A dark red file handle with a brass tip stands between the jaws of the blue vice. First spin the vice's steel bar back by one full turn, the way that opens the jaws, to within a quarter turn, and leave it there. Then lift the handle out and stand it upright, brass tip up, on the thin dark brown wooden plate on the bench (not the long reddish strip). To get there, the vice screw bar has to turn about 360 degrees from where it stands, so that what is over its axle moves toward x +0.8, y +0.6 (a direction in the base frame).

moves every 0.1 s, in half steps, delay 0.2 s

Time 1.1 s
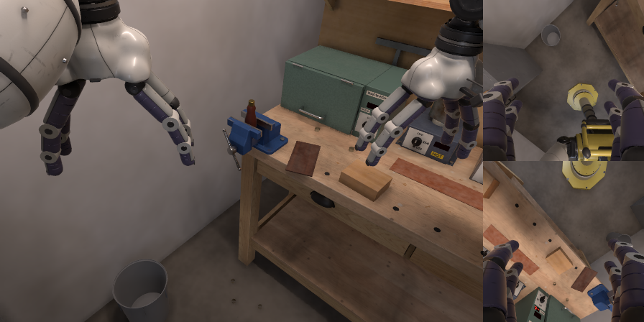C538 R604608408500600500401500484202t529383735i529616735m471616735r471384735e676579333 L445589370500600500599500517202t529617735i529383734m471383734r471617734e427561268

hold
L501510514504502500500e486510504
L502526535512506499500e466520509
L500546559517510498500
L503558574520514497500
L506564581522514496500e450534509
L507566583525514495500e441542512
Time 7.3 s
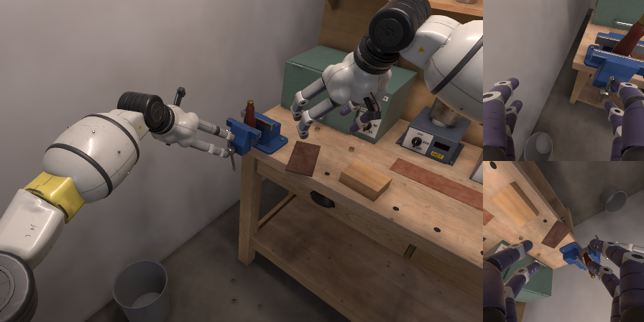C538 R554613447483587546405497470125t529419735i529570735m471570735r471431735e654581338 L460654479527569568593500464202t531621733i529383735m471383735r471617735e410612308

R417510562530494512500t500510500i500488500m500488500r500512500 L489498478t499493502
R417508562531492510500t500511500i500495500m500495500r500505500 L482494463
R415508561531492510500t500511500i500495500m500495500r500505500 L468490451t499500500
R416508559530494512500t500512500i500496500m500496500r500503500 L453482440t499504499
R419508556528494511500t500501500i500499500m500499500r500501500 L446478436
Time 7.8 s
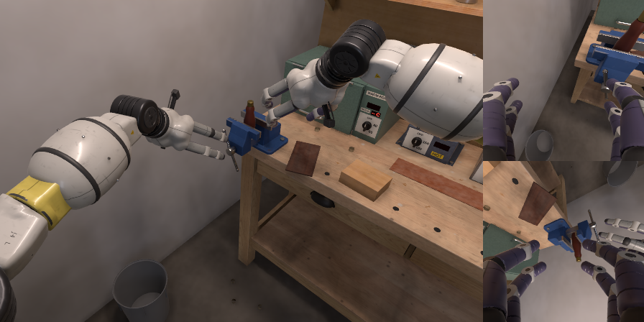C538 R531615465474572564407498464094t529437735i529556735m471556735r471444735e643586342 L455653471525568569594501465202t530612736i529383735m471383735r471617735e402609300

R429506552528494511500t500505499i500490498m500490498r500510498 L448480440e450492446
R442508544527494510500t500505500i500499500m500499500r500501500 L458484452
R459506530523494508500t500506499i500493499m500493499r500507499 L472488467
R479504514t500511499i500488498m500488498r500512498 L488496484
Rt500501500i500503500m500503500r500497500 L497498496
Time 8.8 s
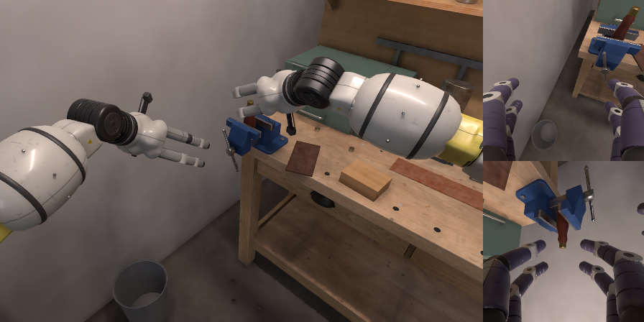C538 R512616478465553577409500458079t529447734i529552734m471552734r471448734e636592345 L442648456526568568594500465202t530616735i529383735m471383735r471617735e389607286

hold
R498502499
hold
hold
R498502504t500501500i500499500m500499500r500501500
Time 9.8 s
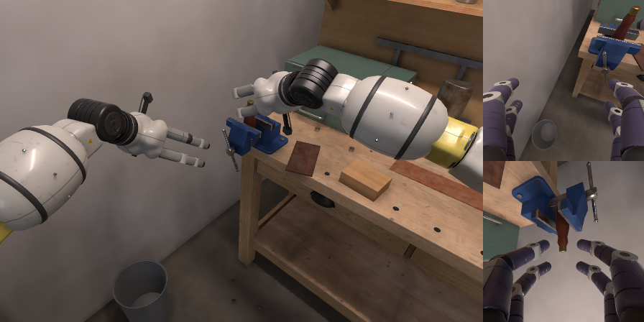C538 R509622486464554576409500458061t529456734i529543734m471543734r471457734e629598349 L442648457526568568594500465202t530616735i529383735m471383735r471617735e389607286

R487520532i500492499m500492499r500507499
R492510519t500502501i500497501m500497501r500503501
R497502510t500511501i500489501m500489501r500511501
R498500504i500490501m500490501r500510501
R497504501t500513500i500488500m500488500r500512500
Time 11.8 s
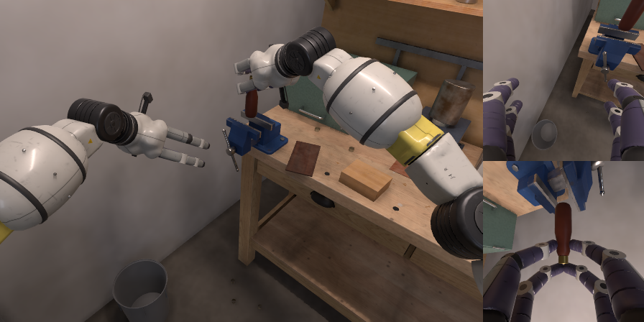C538 R507604494464554576410499457022t529476734i529524734m471510729r471489729e605605345 L442648456526568568594500465202t530616735i529383735m471383735r471617735e389607286

hold
R500498500502502501500
R500498500
R513498498
R538500493500502500500
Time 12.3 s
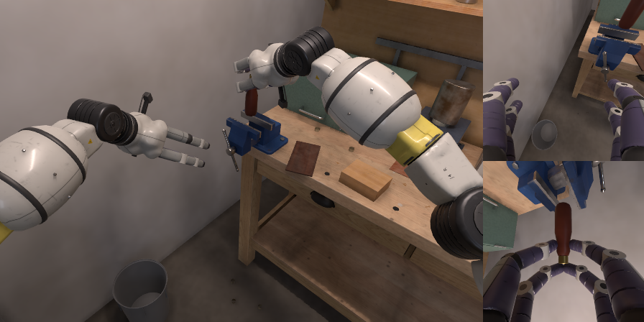C538 R507604494465553577409500459022t529476734i529524734m471510729r471489729e606604345 L442648456526568568594500465202t530616735i529383735m471383735r471617735e389607286

R567498486500506500500
R586500480500506500500
R594504478497506501500
R598506478496506500500e608462490
R598506478496506500500
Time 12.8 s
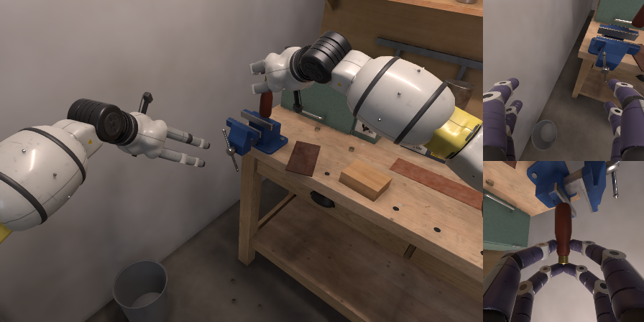C538 R525605491470551581406500465022t529476734i529524734m471510729r471489729e634593346 L442648456526568569594500465202t530616735i529383735m471383735r471617735e389607286

R596510477496508500500
R590528481494508499500
R574552481494508499500
R558572486494510499500
R538588493495510497500e530504500
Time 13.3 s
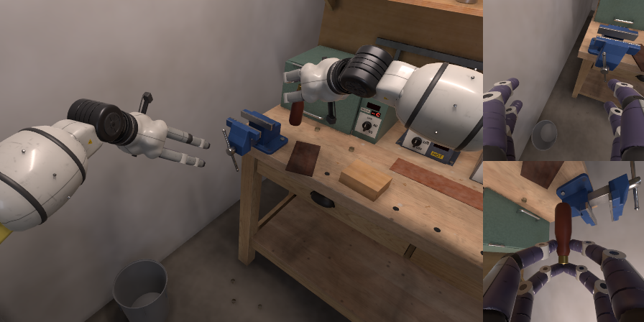C538 R549611485476551583404500472022t529476734i529524734m471510729r471489729e660587342 L442648456526568569594500465202t530616735i529383735m471383735r471617735e389607286

R522590498496508498500
R514584496496510498500
R512574495496510498500e494506503
R508554498498508499500
R506532497
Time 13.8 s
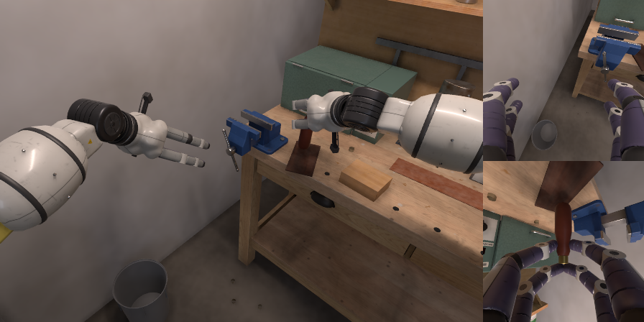C538 R556634484483551584402500481022t529476734i529524734m471510729r471489729e665588343 L442648457526568568594500465202t530616735i529383735m471383735r471617735e389607286

R504514497496502498500
hold
hold
hold
hold
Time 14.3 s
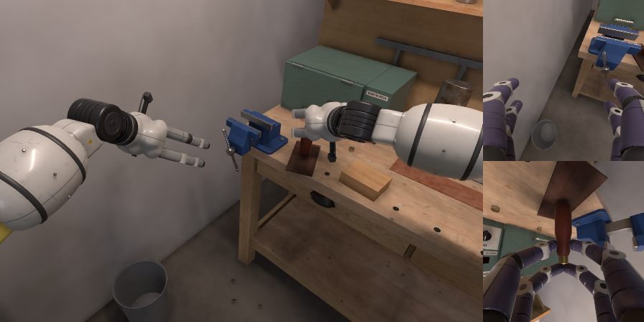C538 R557638483486552584401500483022t529476734i529524734m471510729r471489729e664589343 L442648456526568568594500465202t530616735i529383735m471383735r471617735e389607286

hold
R503498499
hold
hold
hold
R500508500
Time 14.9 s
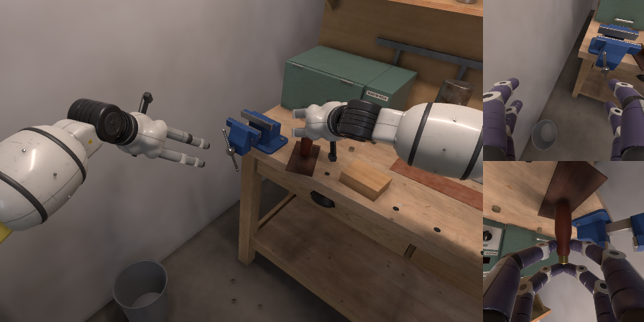C538 R558638483486553584401500483022t529476734i529524734m471510729r471489729e665589343 L442648456526568568594500465202t530616735i529383735m471383735r471617735e389607286

R500514500
R499516502
R499512502
R501508498
R501506498t500513495i500481493m500492497r500508497
R501504498t500504499i500493498m500497499r500503499
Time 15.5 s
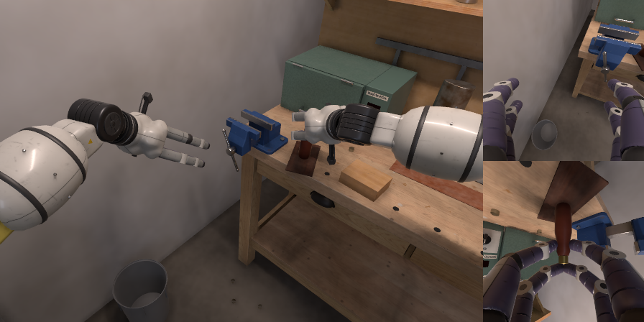C538 R558642484486553584401500483022t529476734i529524734m471510729r471489729e665590344 L442648457526568568594500465202t530616735i529383735m471383735r471617735e389607286

Rt500499500i500501500m500501500r500499500
Rt500497500i500503500m500503500r500497500
Rt500495500i500505500m500505500r500495500
Rt500482500i500517500m500523503r500478503
Rt500480500i500522500m500529504r500472504
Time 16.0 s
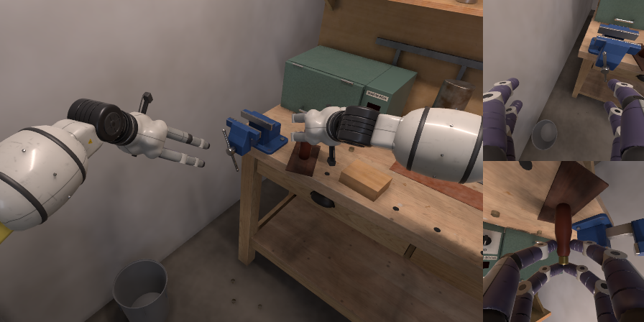C538 R558642483486553584401500483029t529473734i529527734m471513729r471486729e665590344 L442648457526568568594500465202t530616735i529383735m471383735r471617735e389607286

Rt500486500i500515500m500526504r500475504
Rt500496500i500506500r500486502
Rm500507501r500493501
Rt500495500i500505500m500509501r500491501
R501498498t500491500i500509500m500511501r500488501
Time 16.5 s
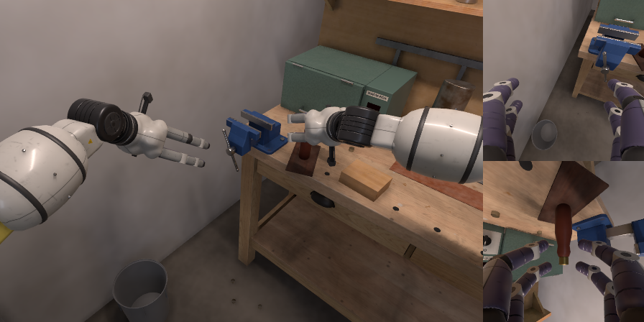C538 R558642483486553584401500483067t529454734i529546734m471544734r471456734e665590344 L442648456526568568594500465202t530616735i529383735m471383735r471617735e389607286

R502496496
R503492490m500505500
R503484481t500498500
R505468462e515472476
R509454446
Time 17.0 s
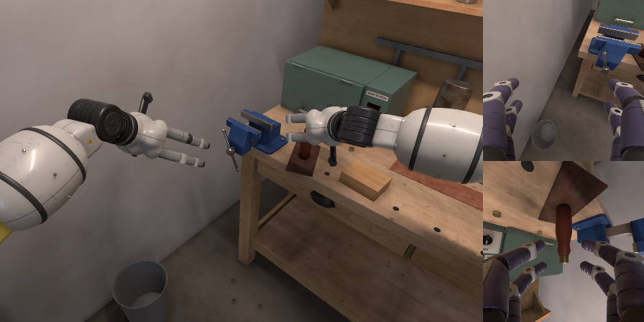C538 R558640481485552584401500483084t529445734i529555734m471555735r471445735e667589343 L442648457526568568594500465202t530616735i529383735m471383735r471617735e389607286

R511442433
R515440431e529462459
R514444437
R508454452
R503476477
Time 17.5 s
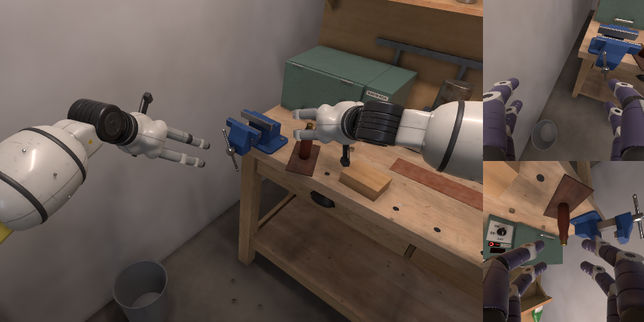C538 R561625464485551585401500483085t529445734i529555734m471555735r471445735e675579333 L442648456526568568594500465202t530616735i529383735m471383735r471617735e389607286

hold
R501500503
hold
hold
hold
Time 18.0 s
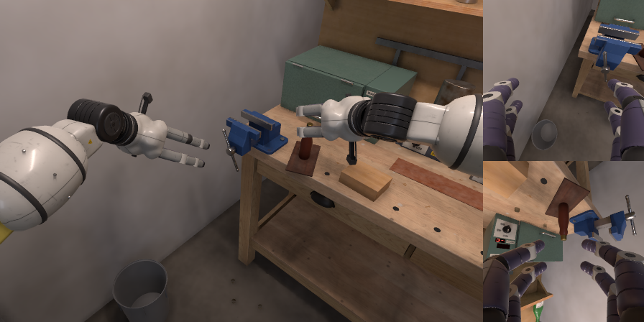C538 R562622461486552584401500483085t529445734i529555734m471555735r471445735e676577331 L442648456526568568594500465202t530616735i529383735m471383735r471617735e389607286

R500502500
hold
hold
hold
hold
hold
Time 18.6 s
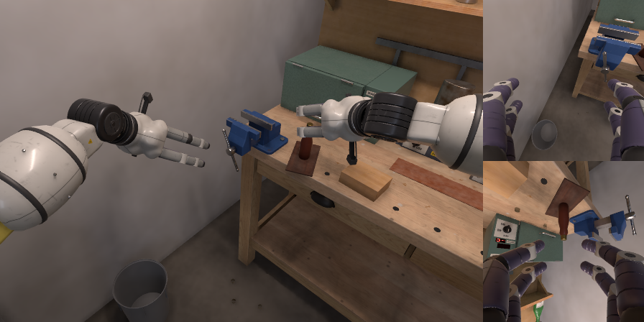C538 R562622460486553584401500483085t529445734i529555734m471555735r471445735e676577331 L442648456526568568594500465202t530616735i529383735m471383735r471617735e389607286

hold
hold
hold
hold
hold
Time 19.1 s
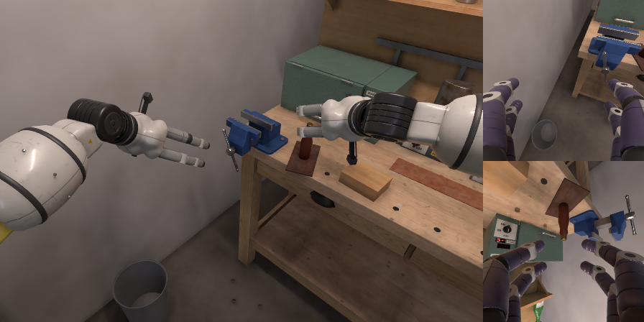C538 R562622460486553584401500483085t529445734i529555734m471555735r471445735e676577331 L442648456526568568594500465202t530616735i529383735m471383735r471617735e389607286

done
